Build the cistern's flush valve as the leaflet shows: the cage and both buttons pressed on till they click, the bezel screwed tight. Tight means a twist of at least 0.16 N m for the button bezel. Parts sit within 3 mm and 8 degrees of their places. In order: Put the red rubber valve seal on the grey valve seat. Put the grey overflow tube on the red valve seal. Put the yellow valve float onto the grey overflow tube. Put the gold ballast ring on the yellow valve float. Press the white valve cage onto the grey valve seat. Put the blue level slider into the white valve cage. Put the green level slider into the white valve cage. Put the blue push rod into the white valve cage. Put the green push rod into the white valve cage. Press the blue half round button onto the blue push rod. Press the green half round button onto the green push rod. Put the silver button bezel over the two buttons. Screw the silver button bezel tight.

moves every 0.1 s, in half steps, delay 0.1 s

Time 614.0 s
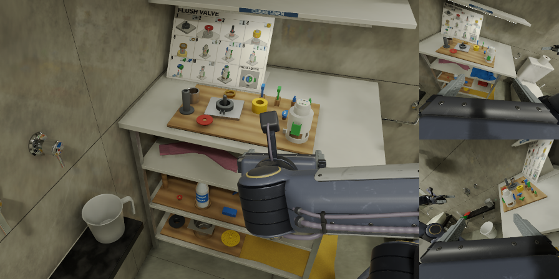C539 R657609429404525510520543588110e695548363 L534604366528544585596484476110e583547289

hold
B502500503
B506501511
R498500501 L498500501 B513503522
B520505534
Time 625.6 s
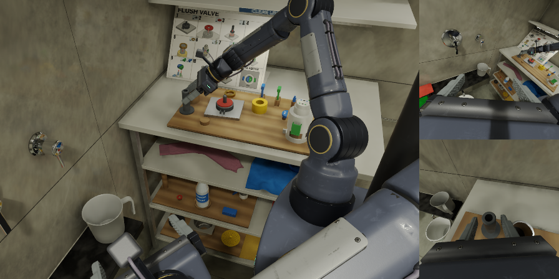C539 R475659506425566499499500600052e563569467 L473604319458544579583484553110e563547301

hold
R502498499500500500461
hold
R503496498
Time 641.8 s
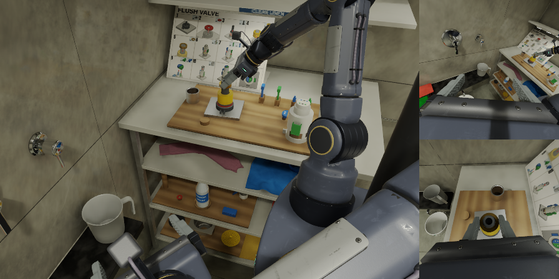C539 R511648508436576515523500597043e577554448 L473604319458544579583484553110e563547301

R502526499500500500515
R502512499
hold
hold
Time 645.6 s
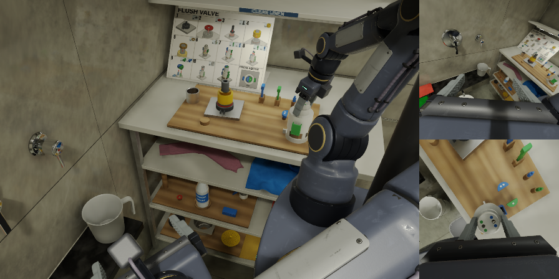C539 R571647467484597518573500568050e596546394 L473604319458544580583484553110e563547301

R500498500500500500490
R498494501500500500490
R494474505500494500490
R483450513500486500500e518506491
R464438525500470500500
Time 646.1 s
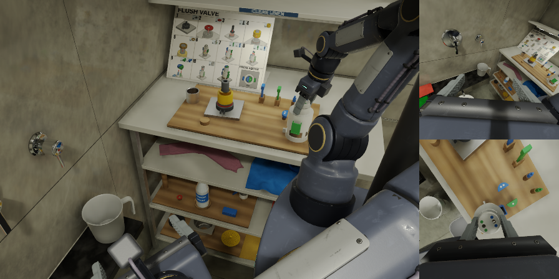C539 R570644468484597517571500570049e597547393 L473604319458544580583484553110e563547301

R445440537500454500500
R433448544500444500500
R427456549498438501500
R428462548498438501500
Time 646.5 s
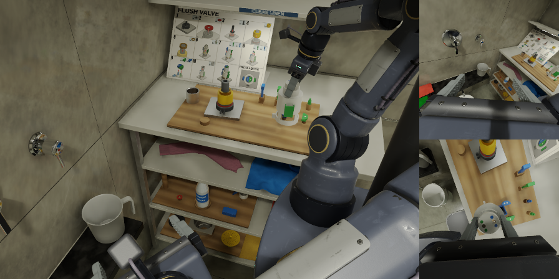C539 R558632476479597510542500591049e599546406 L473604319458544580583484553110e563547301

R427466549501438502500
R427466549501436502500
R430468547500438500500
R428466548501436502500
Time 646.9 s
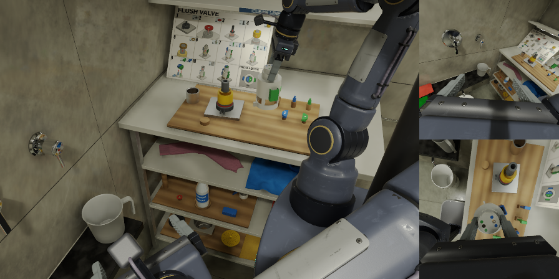C539 R542624486477597499496500600049e593546425 L473604319458544580583484553110e563547301

R428466548500436503500
R431466548498438501500
R429466549500438500500
R431472548501440502500
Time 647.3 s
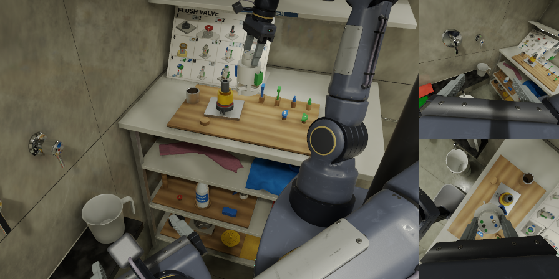C539 R527617497480597487451501587049e580551442 L473604319458544580583484553110e563547301

R434478546501440502500
R448496538501450502500
R461510528501464502500
R480510513500482500500
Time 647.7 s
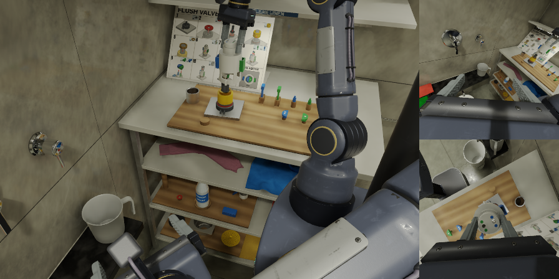C539 R514615506486597480420501560049e567558455 L473604319458544579583484553110e563547301

R494502502500494500500
hold
hold
hold
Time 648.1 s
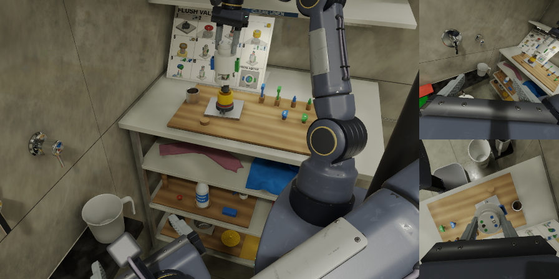C539 R512616507487597479417501556049e566559457 L473604319458544579583484553110e563547301

hold
R504500499503500500500
R506504498
R503512498501500502500
R502522499501500502500
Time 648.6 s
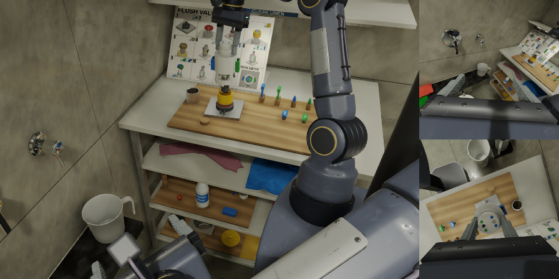C539 R512617507487597481417500556049e567559456 L473604319458544579583484553110e563547301

R502536499
R502546499
R502554499
R502558499
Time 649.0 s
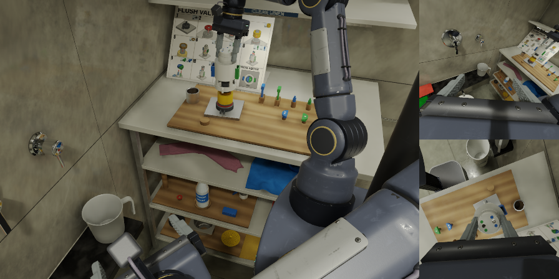C539 R512626507486597481417499556049e567559457 L473604319458544579583484553110e563547301

R503558498
R503556498
R502550499
R502542499
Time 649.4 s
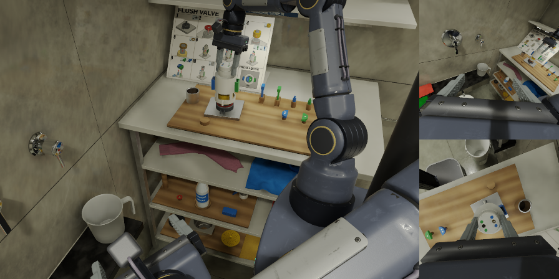C539 R512639507486597481417499556049e566561459 L473604319458544579583484553110e563547301

R502532499
R500524497
R500512497
hold
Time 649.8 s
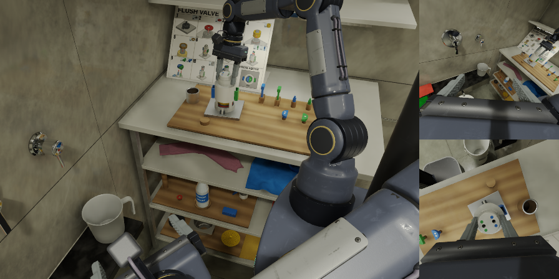C539 R512644507486597481417499556049e565562460 L473604319458544580583484553110e563547301

R502508499
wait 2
R502500499
R502494499
hold
R502492499
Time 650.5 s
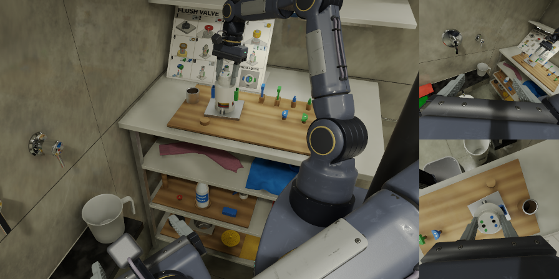C539 R512644507486597481417499556049e565562460 L473604319458544579583484553110e563547301

hold
hold
R502494499500500500515
hold
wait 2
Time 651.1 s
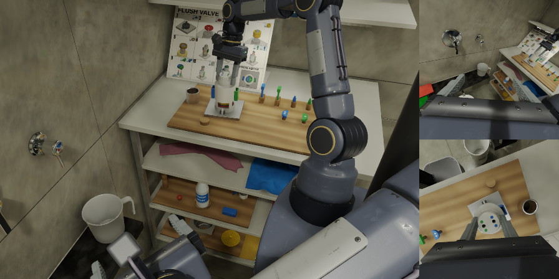C539 R512644508486597481417499556063e565562460 L473604319458544579583484553110e563547301

hold
hold
R503486498
R503460498500502500500
R513442500497514502500
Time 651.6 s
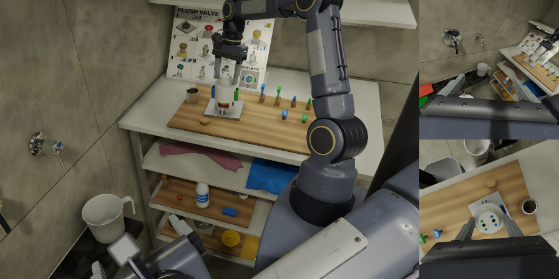C539 R512642508486597481417499556064e566561459 L473604319458544579583484553110e563547301

R532438503491534507500
R548454506485550514478
R555476508486560518500
R559494510487566520500
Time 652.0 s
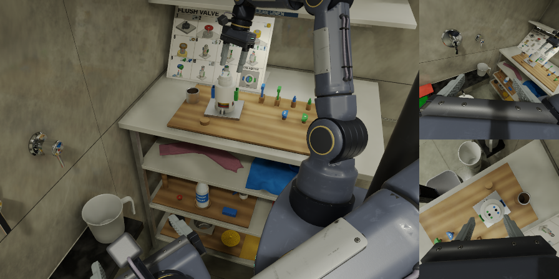C539 R519631509474594479436499577064e574557454 L473604319458544580583484553110e563547301

R557504512489566521500
R557512514490564523500
R558518516493564523500
R559524518497564522500
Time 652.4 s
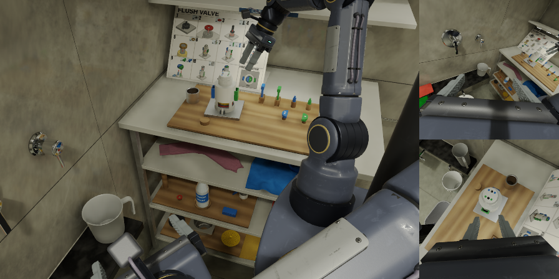C539 R532633512451587491481500598042e581553446 L473604319458544579583484553110e563547301

R562532518501566524500
R556544517503558520500
R543560513504544515500
R530562520503528510500
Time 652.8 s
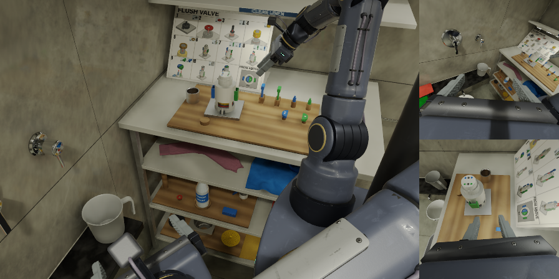C539 R544641516439577516526500597042e584551443 L473604319458544580583484553110e563547301

R523546533
R513526533
R505510516
hold
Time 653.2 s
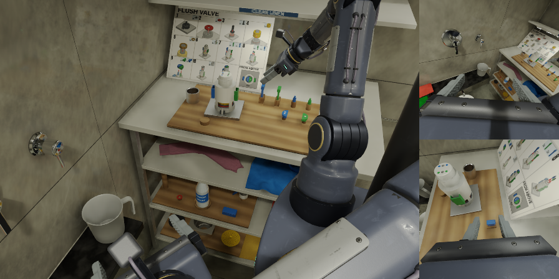C539 R548650522438575522534500594042e583554449 L473604319458544579583484553110e563547301

hold
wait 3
R499498498
hold
hold
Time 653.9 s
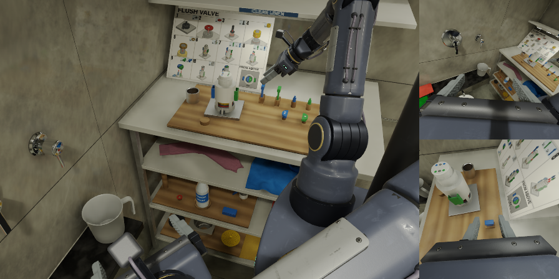C539 R548650522438575522534500594042e583554449 L473604319458544579583484553110e563547301

R500498500
hold
R499502498
R494512499
R490524500499498498500
R490530500
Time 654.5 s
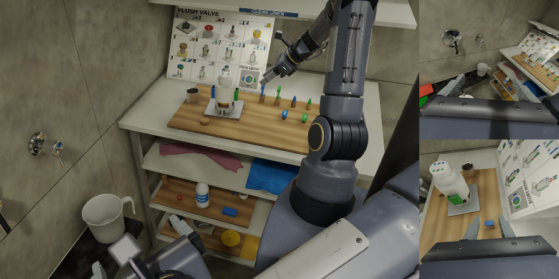C539 R547653522438576522533500594042e583556451 L473604319458544579583484553110e563547301

R493526501e503512518
R497516500
hold
hold
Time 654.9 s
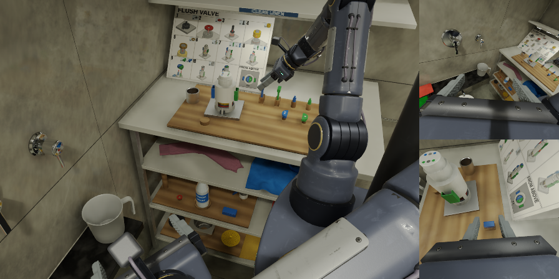C539 R546657522438576521533500595042e583557454 L473604319458544579583484553110e563547301

R500498497500500500460
R500498497500500500460
R500498500500500500460
R500498500
hold
R500498497500500500470
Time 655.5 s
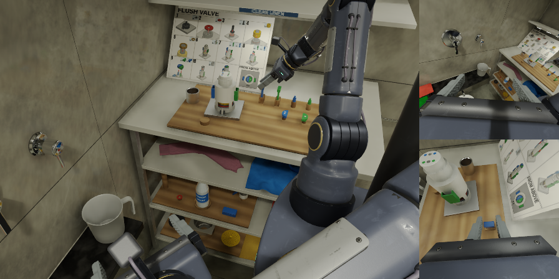C539 R546656522438576521533500595023e583557454 L473604319458544579583484553110e563547301

hold
hold
hold
R500486500
R500474500
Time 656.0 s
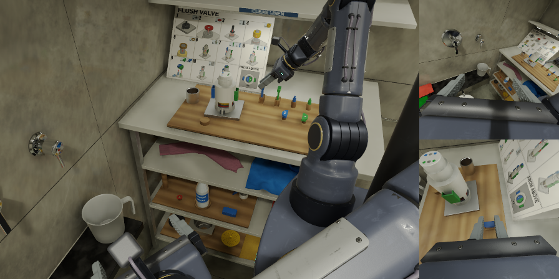C539 R545656522438576521533500595023e583557453 L473604319458544579583484553110e563547301

R502464499
R500464497
R500474497
R498486494
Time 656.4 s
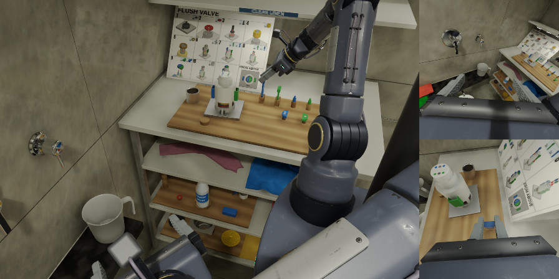C539 R546649522438576521533500595023e583554449 L473604319458544579583484553110e563547301

R493480478
R486466465
R480440470
R471418485500498500500
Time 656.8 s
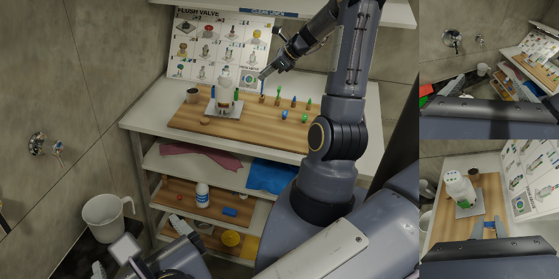C539 R543642517438576521533500594023e585551442 L473604319458544579583484553110e563547301

R453412491500496500500
R437420490500496500500
R420428488500494500500
R415436488501494502500
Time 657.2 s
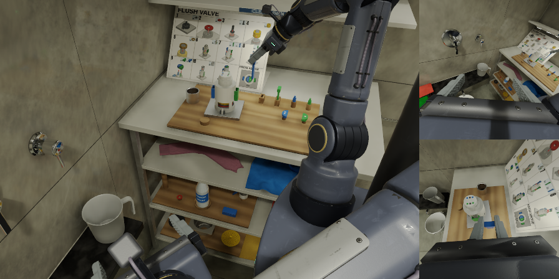C539 R530624515438576519530500595023e586548435 L473604319458544579583484553110e563547301

R409444487501494502500
R408454485500494500500
R413472486500494500500
R419488487
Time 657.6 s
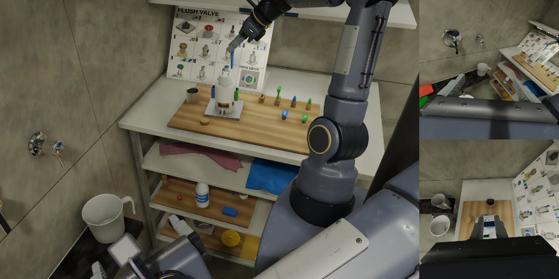C539 R510615512437576517525500597023e585549437 L473604319458544579583484553110e563547301

R437512490501496502500
R457528493
R475536497
R486538495
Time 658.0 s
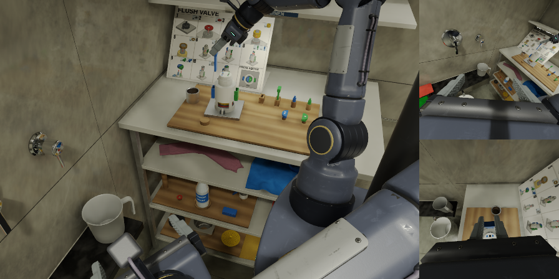C539 R500620511437576516524500597023e581551442 L473604319458544579583484553110e563547301

R495536496
R499530498
R502518499
hold
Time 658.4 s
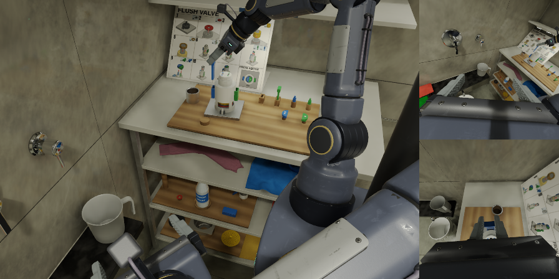C539 R499627511436576516524500597023e580552444 L473604319458544579583484553110e563547301

R502498499
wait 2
R502504499500498500500
R503512498
R505522496
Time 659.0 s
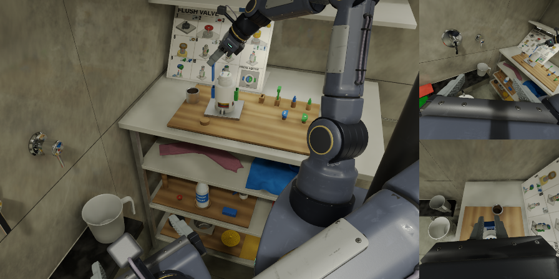C539 R499628511436576515523500597023e580552445 L473604319458544579583484553110e563547301

R506528498
R504528499
R502528499
R500534497
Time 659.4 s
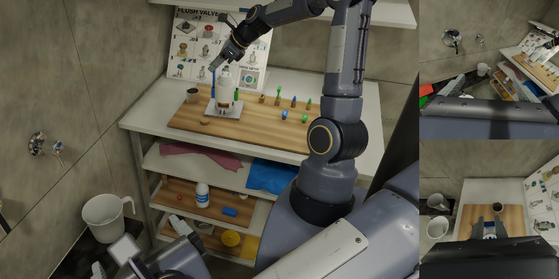C539 R500634510436576515523500597023e579553447 L473604319458544579583484553110e563547301

R500540497
R499536498498500501500
R500528500
R502514499500500500500
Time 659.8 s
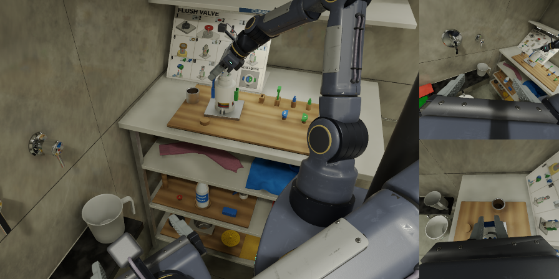C539 R499642511436576515523500597023e577555450 L473604319458544579583484553110e563547301

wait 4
R502500499500500500515
hold
hold
hold
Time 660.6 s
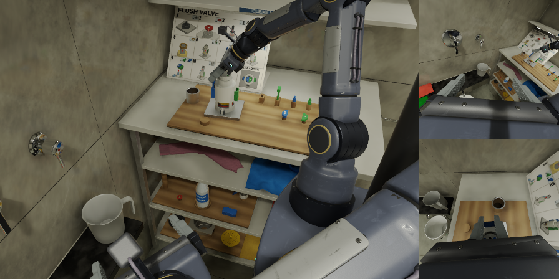C539 R500642510436575515523500597023e577555450 L473604319458544579583484553110e563547301

hold
hold
R499492498
R502470499
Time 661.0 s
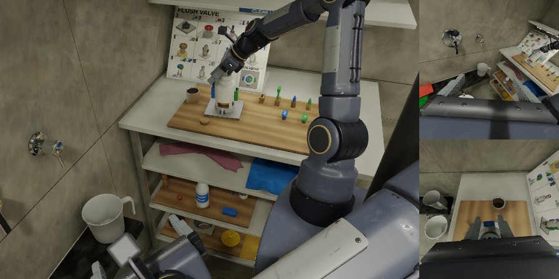C539 R499642510436576515523500597038e577555450 L473604319458544579583484553110e563547301

R507446499
R528436501
R552442502498502501504
R577464509500504503500
